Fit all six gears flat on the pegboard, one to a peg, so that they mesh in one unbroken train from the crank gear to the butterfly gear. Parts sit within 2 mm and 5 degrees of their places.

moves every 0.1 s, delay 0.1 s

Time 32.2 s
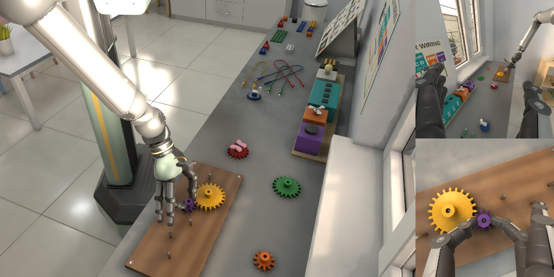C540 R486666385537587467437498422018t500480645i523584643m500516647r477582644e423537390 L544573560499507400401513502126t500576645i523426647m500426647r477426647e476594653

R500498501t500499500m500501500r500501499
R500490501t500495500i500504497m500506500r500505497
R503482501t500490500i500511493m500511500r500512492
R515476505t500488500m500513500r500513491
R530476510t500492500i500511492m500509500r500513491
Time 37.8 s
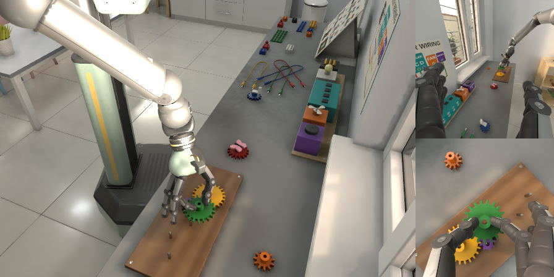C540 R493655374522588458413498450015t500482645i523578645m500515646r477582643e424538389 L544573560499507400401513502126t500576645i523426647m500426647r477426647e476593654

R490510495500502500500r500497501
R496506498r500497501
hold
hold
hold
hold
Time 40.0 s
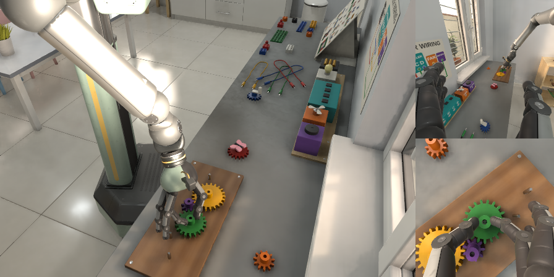C540 R489665372523588458415497447015t500482645i523578645m500515646r477578645e427540389 L544573560499507400401513502126t500576645i523426647m500426647r477426647e476593653

hold
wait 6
R500498501t500507497m500489496
Rt500501500m500499500
Rt500499500m500501500
hold
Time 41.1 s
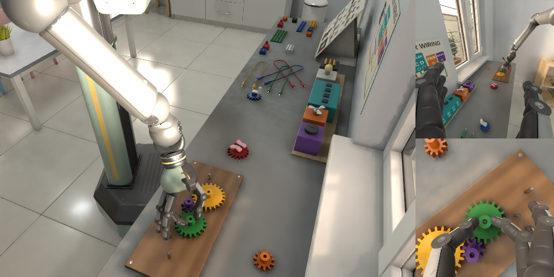C540 R489666372523588458415497447019t500481645i523578645m500518647r477578645e427540389 L544573560499507400401513502126t500576645i523426647m500426647r477426647e476593653

Rt500499500
R499497500t500499500m500500499
R500490500t500495500m500503500
R503482499t500490500i500512494m500509500r500511494
R513477493t500488500i500517491m500512500r500514492
R525476486499499499500i500518489r500518490
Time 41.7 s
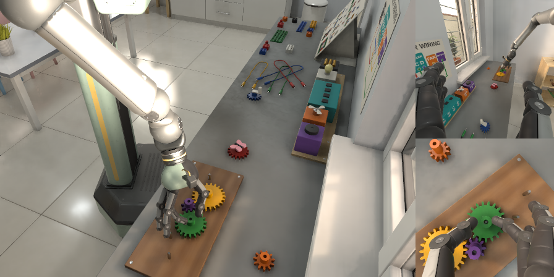C540 R490661371524588458415497447029t500476645i523583643m500523647r477582643e425538389 L544573560499507400401513502126t500576645i523426647m500426647r477426647e476593653

R536483480499498499500i500513491m500505500r500515491
R543492478500498500500i500508493r500511492
R546496476500498500500t500499500i500506495r500506495
R545498476499498499500i500504496
R543499478499498499500r500504496
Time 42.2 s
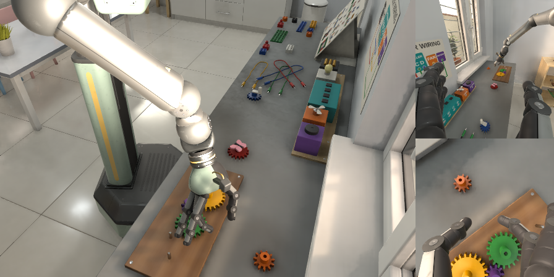C540 R512655359526587458417498444044t500468645i523600631m500530647r477600632e437543388 L544573560499507400401513502126t500576645i523426647m500426647r477426647e476593653

R541499479499498499500r500502498
R534501482499498499500i500501499
R527503486r500503497
R517506492
R508507496
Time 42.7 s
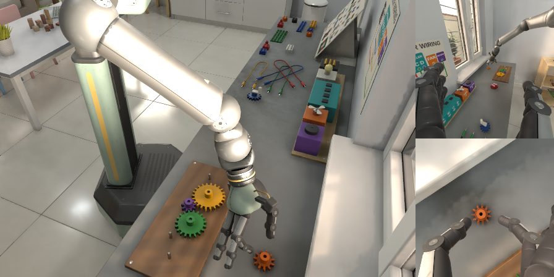C540 R531656349528586458419498442044t500468645i523602629m500530647r477600631e451550390 L544573560499507400401513502126t500576645i523426647m500426647r477426647e476593654

R502504499499499500500
hold
hold
hold
R499499501
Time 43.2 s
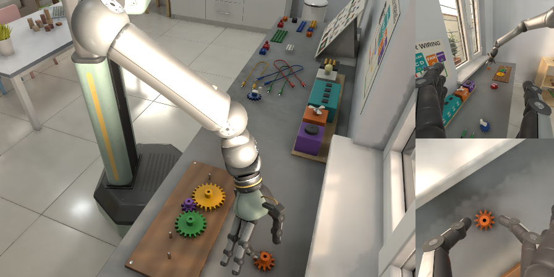C540 R533658348528586458419498441044t500468645i523602629m500530647r477600631e452551390 L544573560499507400401513502126t500576645i523426647m500426647r477426647e476593654

hold
R499502501t500504500m500496500r500502498
R499508501t500505500m500495500
R499515501t500505500m500495500
R499519501t500505500m500495500
R499518501t500505500m500495500r500503497e512507504
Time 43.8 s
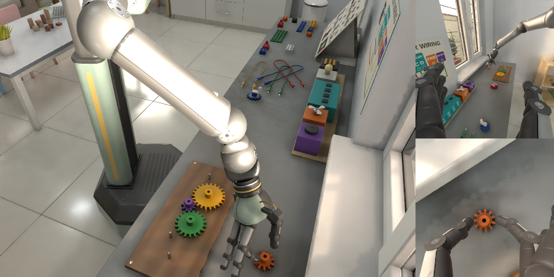C540 R532665348528586458419498441034t500473645i523602629m500525647r477599632e455554391 L544573560499507400401513502126t500576645i523426647m500426647r477426647e476593654

R500512501t500505500m500495500
R500506501t500505500m500495500
Rt500505500m500495500
Rt500505500m500495500
Rt500505500m500495500
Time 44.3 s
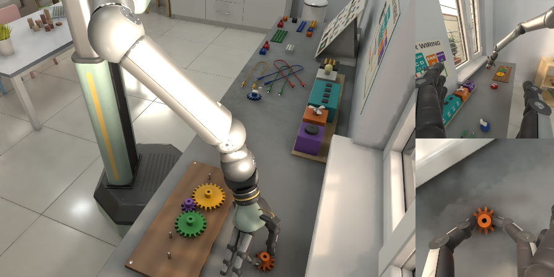C540 R533669348528586458419498441020t500480645i523602629m500518647r477599632e458555392 L544573560499507400401513502126t500576645i523426647m500426647r477426647e476593654

Rt500505500m500495500
Rt500503499i500500501m500495498
Rt500507497i500497503m500488495r500501499
Rt500512495i500494505m500481491r500497502
Ri500494505m500481492r500495504
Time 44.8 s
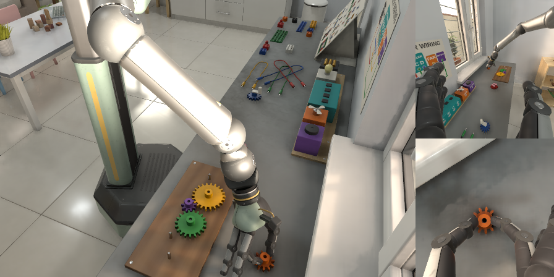C540 R533669348528586458419498441016t500481645i523601630m500516646r477598633e458555392 L544573560499507400401513502126t500576645i523426647m500426647r477426647e476593654

R499494501t500513495i500494505m500481492r500494504
R499485501i500494505r500496503
R493476502500501500500i500493505
R484467504i500493505
R471469508500502500500i500493504r500500499
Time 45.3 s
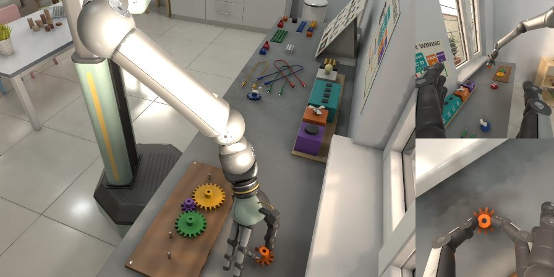C540 R530660349528586458419498442015t500482645i523591639m500515646r477589640e451550390 L544573560499507400401513502126t500576645i523426647m500426647r477426647e476593654

R458478511500502500500i500493504
R452489513500502500500
R450496513500502500500i500494503r500502499
R449499514501502500500e462486501
R449499514501502500500
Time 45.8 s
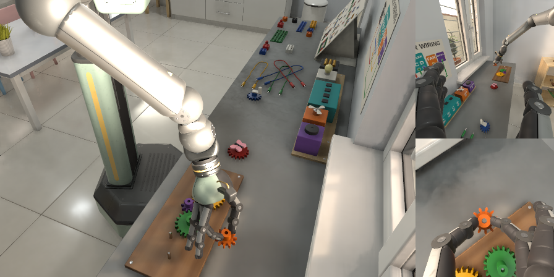C540 R507654355526586456417498445015t500482645i523583643m500515646r477585642e433541388 L544573560499507400401513502126t500576645i523426647m500426647r477426647e476593654

R449500514500502500500i500496502
R450501513500502500500
R456502512500502500500
R464505510500502500500e483491505
R475508507e490497503
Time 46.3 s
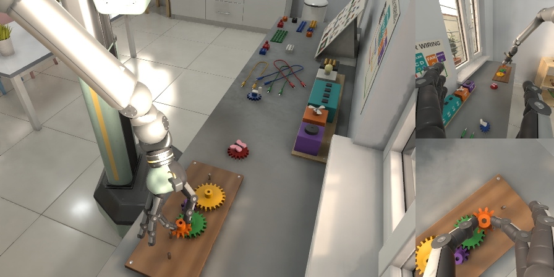C540 R480655362525586456414498448015t500482645i523579645m500515646r477588640e415532392 L544573560499507400401513502126t500576645i523426647m500426647r477426647e476593653

R486510503
R494508502
hold
hold
hold
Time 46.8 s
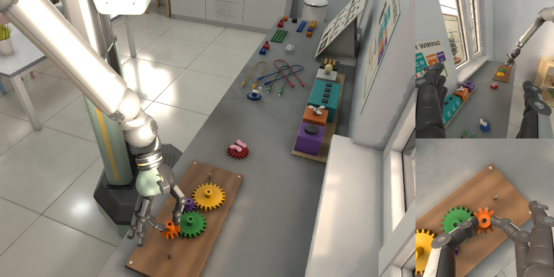C540 R477659363524586456414498448015t500482645i523578645m500515646r477588640e415532392 L544573560499507400401513502126t500576645i523426647m500426647r477426647e477594653

hold
hold
R499500500500499499500
R498502500499498499500
R498503500499497499500
R499504500
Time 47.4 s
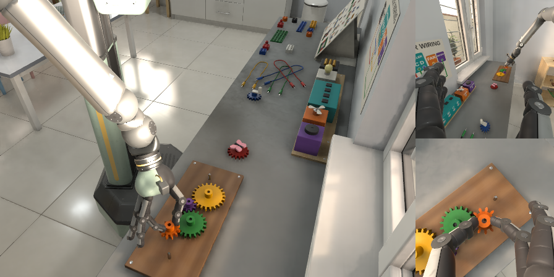C540 R476659363526586456415498447015t500482645i523578645m500515646r477588640e415532392 L544573560499507400401513502126t500576645i523426647m500426647r477426647e476594653

R499504500
R500504501
R500504501
R499504501
R499504501
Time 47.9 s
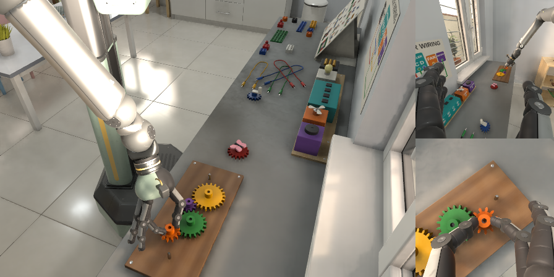C540 R476662363527586456416498446015t500482645i523578645m500515646r477588640e417534391 L544573560499507400401513502126t500576645i523426647m500426647r477426647e476594653

R499504501
R499504501
R499504501
R500504500
R500504500
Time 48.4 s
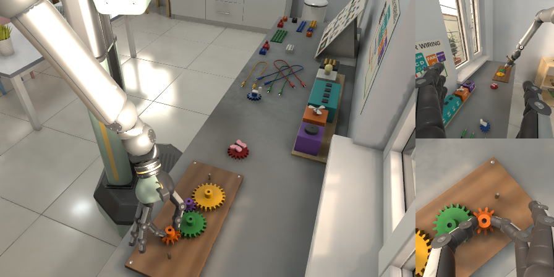C540 R476665363527586456416498446015t500482645i523578645m500515646r477588640e419535390 L544573560499507400401513502126t500576645i523426647m500426647r477426647e476594653

R499503501
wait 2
Rt500507498m500491497
R499499501t500501500m500499500
Rt500499500m500501500
hold
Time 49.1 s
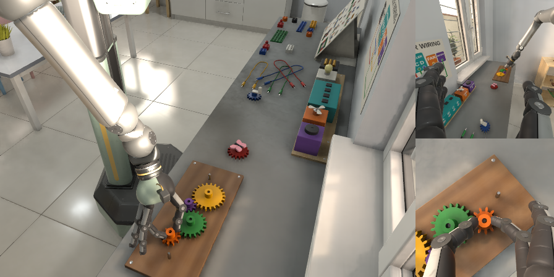C540 R476666363527586456416498446019t500481645i523578645m500517647r477588640e420536390 L544573560499507400401513502126t500576645i523426647m500426647r477426647e476594653

Rt500499500m500500499
R499498500t500499500m500501500
R499490500t500495500i500502499m500505500r500501499
R501480502t500490499i500513493m500510500r500507495
R507468507500498500500t500491500i500515491r500509493e479487506
R513462513500495500500t500494500i500515491m500506500r500508494e476485508
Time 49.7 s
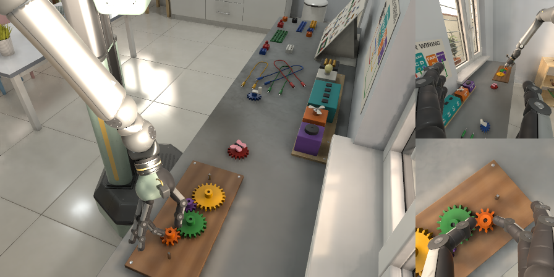C540 R477661363527586456416498445030t500475645i523585642m500523646r477590640e417533391 L544573560499507400401513502126t500576645i523426647m500426647r477426647e476594653

R523466522500493500500i500512491e487491505
R532476530500491501500i500510492r500510492e503501499
R539484534500491501500i500507494e514507495
R539491535500491501500e521512493
R539496535500491500500r500504496
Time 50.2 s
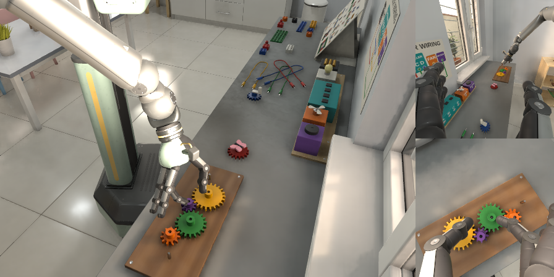C540 R495647380533586461427497432038t500471645i523602630m500527646r477600631e416532391 L544573560499507400401513502126t500576645i523426647m500426647r477426647e476593653

R540497536500492500500r500502498
R539499536500492501500r500502498
R538499537501491501500r500504496
R538499538501491500500r500504496
R536499539500491500500
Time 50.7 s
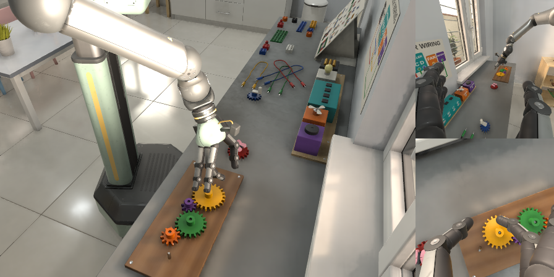C540 R517646399538587468439497421038t500471645i523602630m500527646r477600631e435542388 L544573560499507400401513502126t500576645i523426647m500426647r477426647e476593653

R534499540500491501500
R531499542500491501500
R529499545500492500500
R527499546500492500500e545515511
R524499547500491501500
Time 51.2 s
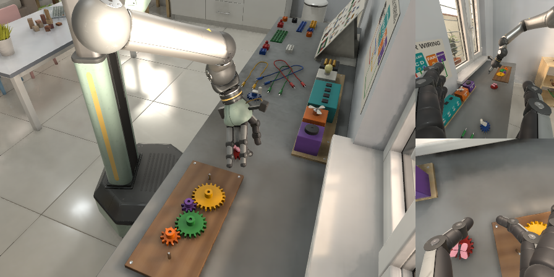C540 R535646423542587474453497412038t500471645i523602630m500527646r477600631e458551391 L544573560499507400401513502126t500576645i523426647m500426647r477426647e476593654

R522498547500491501500
R518499549500492501500
R515500550500492500500
R513499551500491500500
R511499552500491501500e541509527
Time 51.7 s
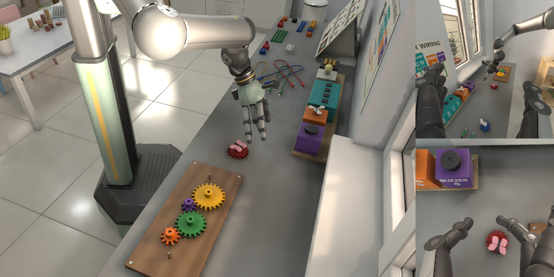C540 R546646450544588482468496405038t500471645i523602630m500527646r477600632e480558401 L544573560499507400401513502126t500576645i523426647m500426647r477426647e476594654

R508499553500491501500e540508530
R506499554500491500500e537509532
R504500553500492500500e537505533
R502499554500492501500e541493538
R502498553500491501500e540484541
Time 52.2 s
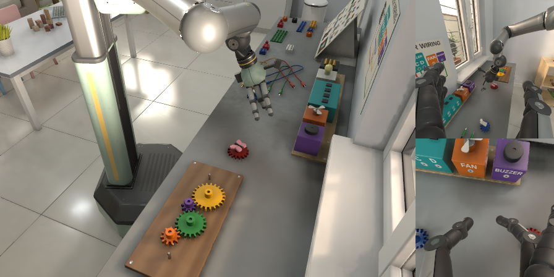C540 R549646479545588489484496401038t500471645i523602630m500527646r477600632e502560419 L544573560499507400401513502126t500576645i523426647m500426647r477426647e476593654

R502499553500491501500e536485543
R501500552500491501500e529492543
R501500552500491500500e525494544
R501503551501492500500e522492544
R501504549501492501500
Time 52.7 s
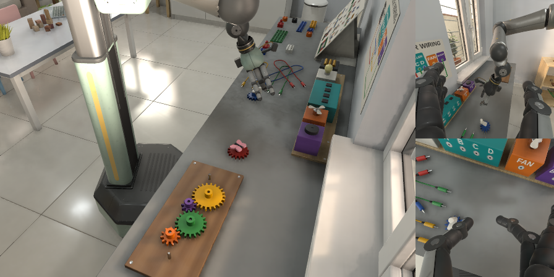C540 R551647506546589496500496400038t500471645i523602630m500527646r477600632e516555438 L544573560499507400401513502126t500576645i523426647m500426647r477426647e476593654

R500507540500493501500
R500510531500494500500
R500511518501496500500
R499511507501498500500
R499507500
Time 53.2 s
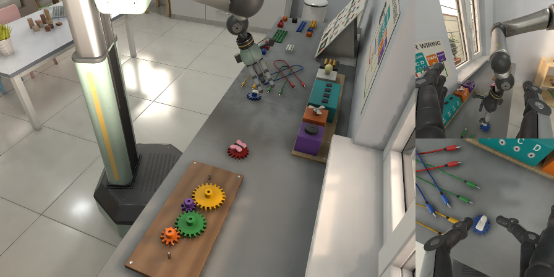C540 R552653524545589501510496401038t500471645i523602630m500527646r477600632e521558455 L544573561499507400401513502126t500576645i523426647m500426647r477426647e476594654

hold
hold
hold
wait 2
R498499498
hold
